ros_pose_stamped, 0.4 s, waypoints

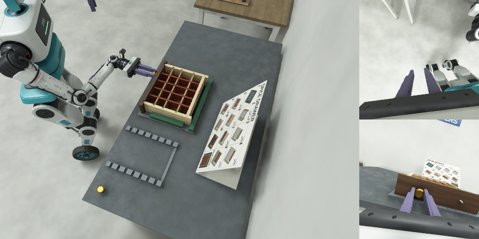R 632 -148 51, 86 -51 0, -50 -86 12, 29. L 330 301 196, 0 0 -100, -9 -100 0, 34. Base. Camera 624 -1028 1021, 9 50 -86, 99 -17 0
right_pose: {position: {x: 0.6316, y: -0.1483, z: 0.0506}, orientation: {x: 0.692, y: -0.143, z: 0.670, w: 0.227}}
right_gripper: {position: 0.0286}
left_pose: {position: {x: 0.3303, y: 0.3012, z: 0.1958}, orientation: {x: 0.999, y: -0.044, z: 0.001, w: 0.002}}
left_gripper: {position: 0.0344}
base: {forward: 0.0000, left: 0.0000, turn_left: 0.000}

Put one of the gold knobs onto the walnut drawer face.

right_pose: {position: {x: 0.6334, y: -0.1497, z: 0.0516}, orientation: {x: 0.590, y: -0.387, z: 0.707, w: -0.036}}
right_gripper: {position: 0.0004}
left_pose: {position: {x: 0.3307, y: 0.3012, z: 0.1956}, orientation: {x: 0.999, y: -0.044, z: 0.001, w: 0.002}}
base: {forward: 0.0002, left: 0.0000, turn_left: 0.000}
